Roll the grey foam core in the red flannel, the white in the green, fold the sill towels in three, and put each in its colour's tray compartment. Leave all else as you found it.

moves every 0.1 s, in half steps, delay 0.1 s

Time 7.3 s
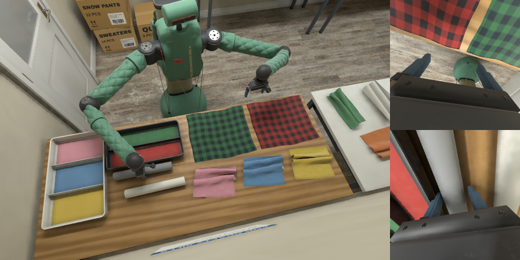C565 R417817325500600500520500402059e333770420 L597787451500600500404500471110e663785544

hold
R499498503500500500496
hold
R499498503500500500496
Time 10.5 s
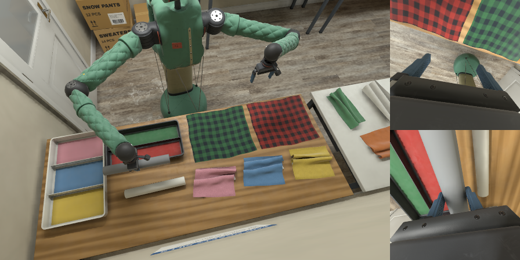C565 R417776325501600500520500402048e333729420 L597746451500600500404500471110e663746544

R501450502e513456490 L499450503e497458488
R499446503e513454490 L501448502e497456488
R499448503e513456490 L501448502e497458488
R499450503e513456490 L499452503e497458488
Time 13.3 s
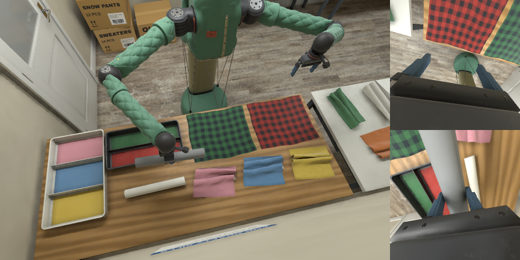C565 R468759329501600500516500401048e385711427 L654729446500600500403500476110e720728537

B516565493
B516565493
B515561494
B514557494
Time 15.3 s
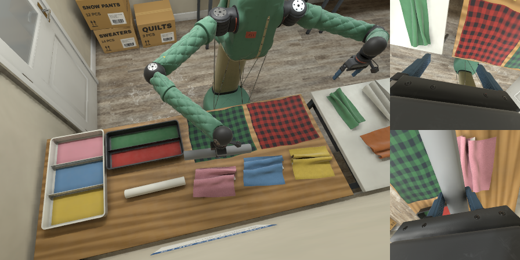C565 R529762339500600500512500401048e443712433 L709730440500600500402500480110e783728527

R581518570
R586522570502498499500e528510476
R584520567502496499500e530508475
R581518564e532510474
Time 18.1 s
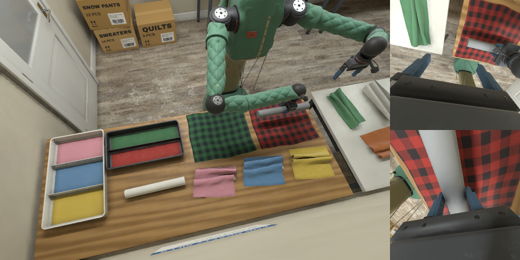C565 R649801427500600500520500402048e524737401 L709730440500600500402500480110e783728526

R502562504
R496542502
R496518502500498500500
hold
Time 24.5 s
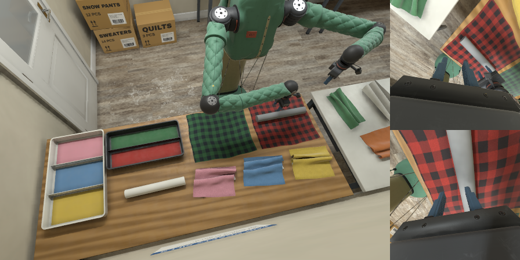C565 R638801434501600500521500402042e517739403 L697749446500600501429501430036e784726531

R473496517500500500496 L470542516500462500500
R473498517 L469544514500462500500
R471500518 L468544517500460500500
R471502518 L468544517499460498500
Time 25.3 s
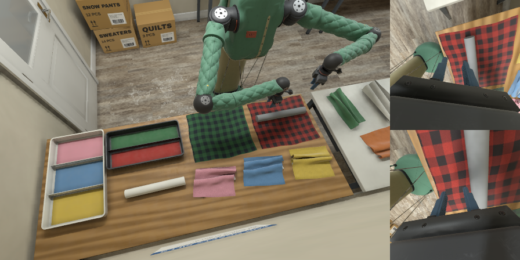C565 R628802441501600500521500402038e508740404 L686768452501600501477501403036e783733530

R479514516 L468548517500460500500e492524488
R479516516498500501495 L468556517500462500500
R479518516 L465568519500462500500
R480518518 L463578520500466500500
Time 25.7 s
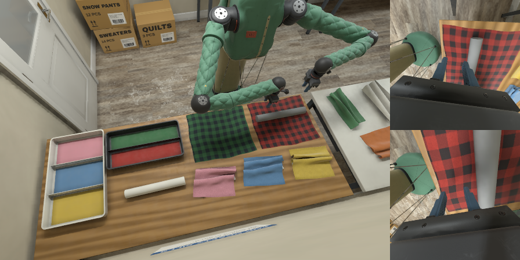C565 R624806444501600500521500402041e504742405 L680779455500600500505500400036e781738528

R482518517 L466588518500474500500
R481516516 L470596516500484500500
R482514513 L475592512
R484514512 L477584508
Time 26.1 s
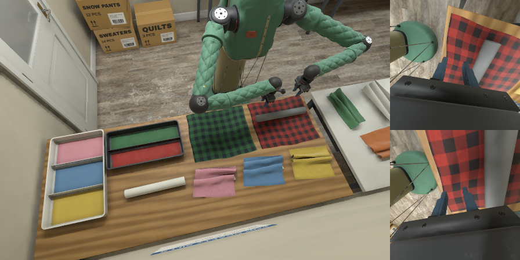C565 R620810447501600500521500402035e502745407 L673798458500600501521501402036e779748527

R487510510 L486562504
R491506509 L490542502
L494520501
R497498504 L496506502
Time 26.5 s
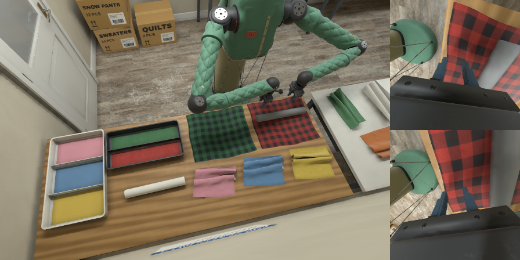C565 R618812449501600500521500402035e500746408 L671811459500600501521501402036e776755528

hold
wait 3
L496494502
hold
L496494502
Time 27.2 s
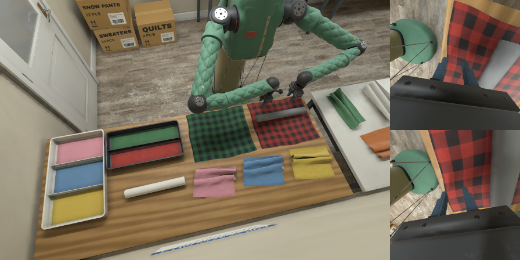C565 R618812449501600500521500402035e500747408 L671811459500600501521501402036e776756528

hold
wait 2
R499502503 L498502501
R497508504 L498508501
R496516502 L500514500
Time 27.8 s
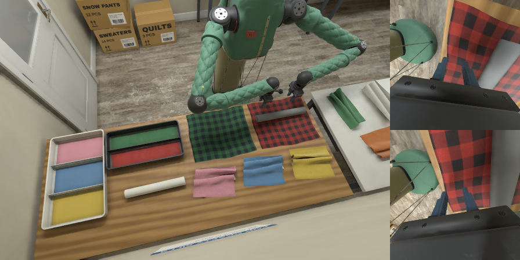C565 R618813449501600500521500402035e500747408 L671811459500600501521501402036e776756528

R497520499 L500518500
R500522500 L500522500
R498522501 L499522498
R498518501 L500518500
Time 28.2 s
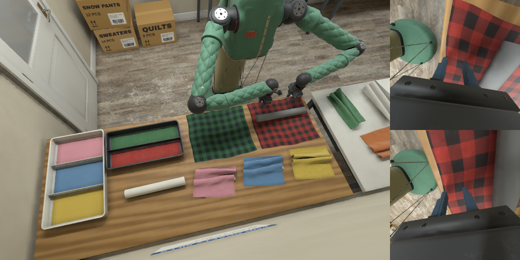C565 R618816449501600500521500402035e500749408 L671815459500600501521501402036e776757528

R496512502 L498510501
L497504504
R498500501
L498498501
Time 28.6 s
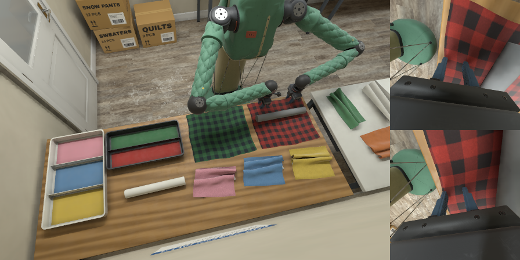C565 R618820449501600500521500402035e499751409 L671818458500600501521501402036e775759529

R498498501
hold
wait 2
R498500501 L499500503
R498502501 L499502503
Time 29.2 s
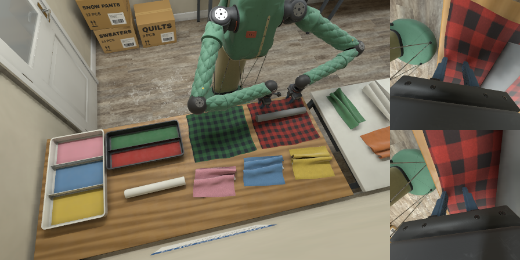C565 R618820449501600500521500402035e499751409 L671818458500600501521501402036e775759529

R499504503 L498504501
R499504503 L496502502
L496502502
L498502501
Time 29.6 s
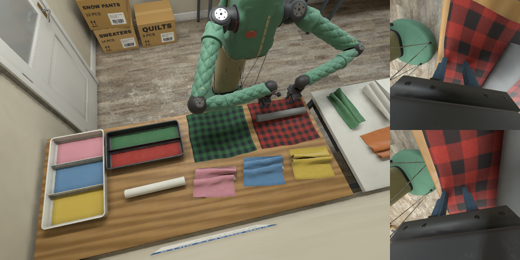C565 R618820449501600500521500402035e499751409 L671819458500600501521501402036e775759529

L498504501
hold
hold
R498504501500500500493 L498502501500500500493
hold
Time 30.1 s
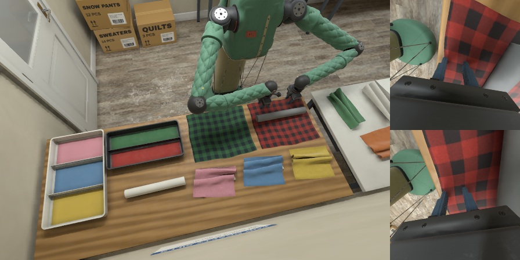C565 R618820449500600500521500402035e500751409 L671820459500600501521501402036e775759529

R498502501 L498502501500500500493
R498502501499500498493
R498502501499500498493 L498500501499500498493
R496502502500500500493
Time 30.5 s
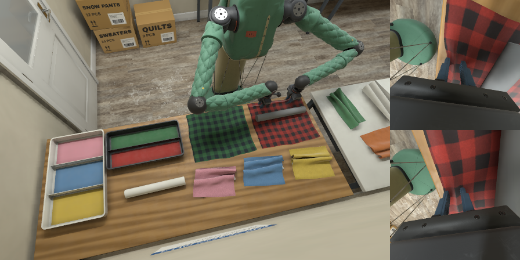C565 R618820449501600500521500402026e499751409 L671820458500600501521501402025e775759529

R496502502500500500493 L498502501498500501493
R498502501500500500493
R498502501498500501494 L499502503500500500496
R498502501498500501495
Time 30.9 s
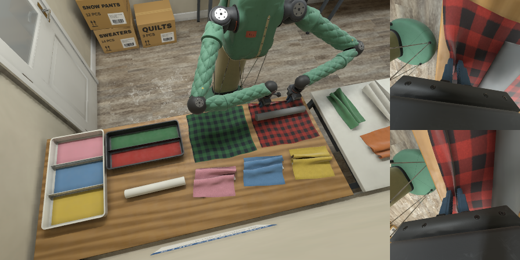C565 R618820449501600501521501402012e499751409 L671820458500600500521500402011e775759529

R498502501499500498497 L498502501500500500497
R498502501499500498497
hold
hold
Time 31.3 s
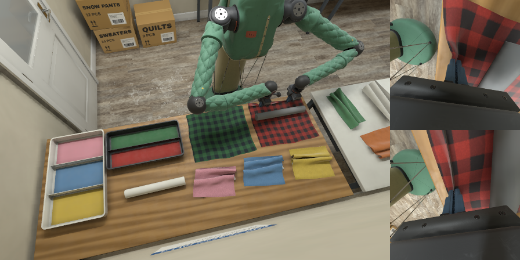C565 R618820448501600500521500402002e499751409 L671820458500600500520501402003e775759529

hold
R499504498500500500497 L499502498
R500502496 L499502494
R500502491 L500502491
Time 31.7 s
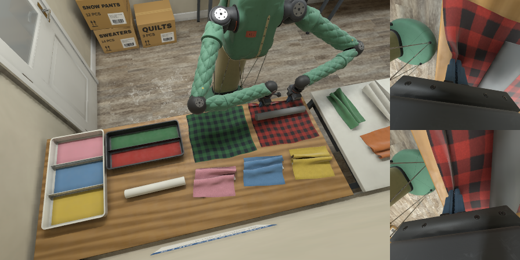C565 R618820448501600500521500402002e499751409 L671820458500600501520501402003e775759529

R500502491 L502502490
R500502491 L502502490
R498504492 L501502493
R499502494 L500502496
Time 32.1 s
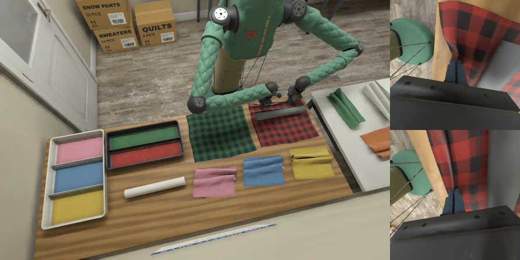C565 R619820447501600500521500402002e499751409 L672820456500600501520501402003e775759528

hold
hold
R497504499
L497502499
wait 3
R497498499 L500496500
R497492499 L499490498499500498500
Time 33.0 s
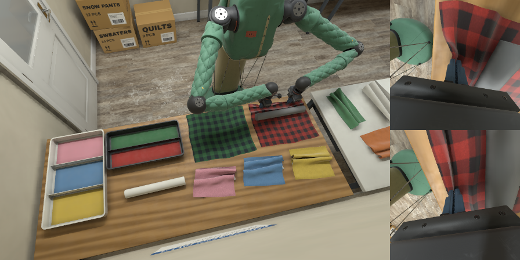C565 R619820446501600501521500402002e499751409 L672820456500600501521501402003e775760528

R499482498 L499480498
R499470498 L500470500
R500464496 L502464499
R499462494 L501462497502498499500
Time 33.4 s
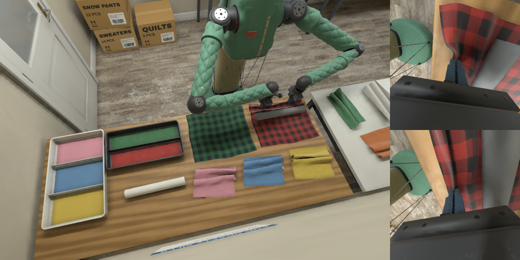C565 R619817445501600500521500402002e499749409 L672816455500600500520500402003e775759527

R501464488503500501500 L502462490504498500500
R500466485505500502500 L501464484507500501500
R501470479508500503500 L501466479509500500500
R502470477510500502500 L502470477510500502500
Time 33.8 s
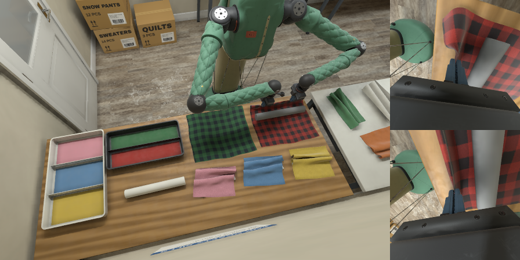C565 R620810443500600502521502402002e499745408 L673809453500600503521503402003e775757525

R502474477512500503500 L504472476512500501500
R504476476514500502500 L503476474514500502500
R504480471517500503500 L504482471517500503500
R504486471520500504500 L504486471520500504500
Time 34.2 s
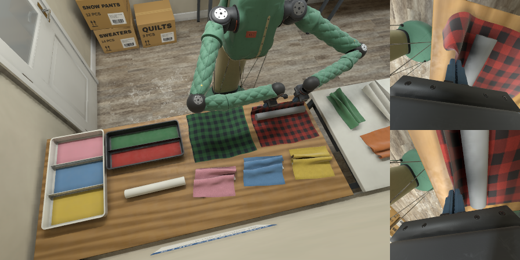C565 R621805437498599512520512403002e498742407 L674804447498599513521513403003e773756518

R505488469522500505500 L506490471521500503500
R504492471522500505500 L505492469521500503500
R506496471522500505500 L505496469522500505500e481506454
R504500471522500505500 L504500470524500504500e484492452
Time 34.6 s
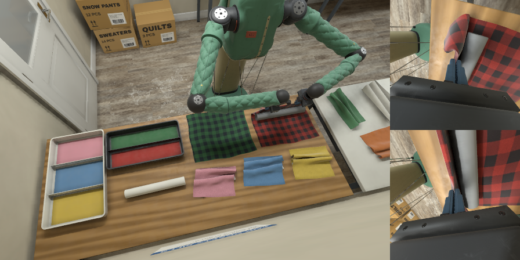C565 R622803431495597525520526405002e499743407 L675802441495597525521526406003e771757512

R503502472522500505500 L504502471524500504500e485482449
R503504472524500504500 L505502473524500504500e487474449
R504510476523500502500 L504508476521500503500e487476453
R503510479520500504500 L501508479520500504500e486476456
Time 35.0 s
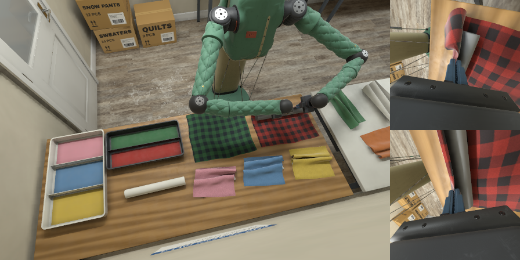C565 R624804425491590543519544412002e503746407 L677804434492590544519544412003e768752501

R501508484514500502500 L502506486514500502500e488480464
R500508491510500502500 L500504491510500502500e492488473
L498500496e493496481
hold
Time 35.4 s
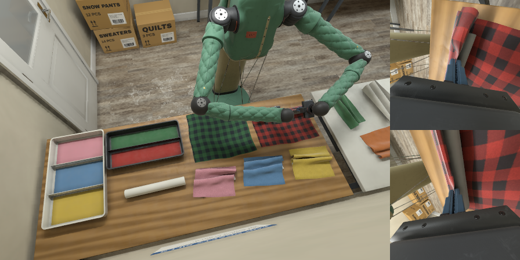C565 R624806421490585552518553417002e505748407 L677805431490585552518553417003e767748497

hold
hold
hold
hold
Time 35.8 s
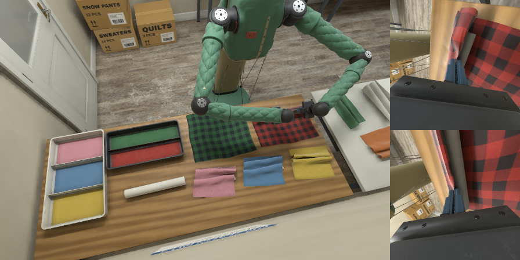C565 R624806421490585551518552417002e505748407 L677805431490585552518553417003e767748497

hold
hold
R497498499503500501500 L500498500503500501500e494498487
R498498496505500502500 L499500498507500501500e491490480
R501500493510500502500 L499500494512500501500e487490473
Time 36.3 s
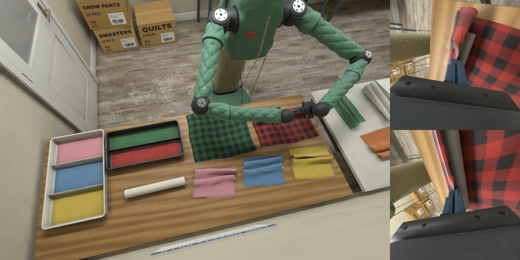C565 R624806421490585552517553417002e505748407 L677806431489584553518554418003e767748497

R500502491514500502500 L498502492514500502500e485492467
R499506489517500503500 L499504489514500502500e484494466
R500504491517500503500 L501504488515500504500e482494466
R500504491515500504500 L501504488515500504500e480494467
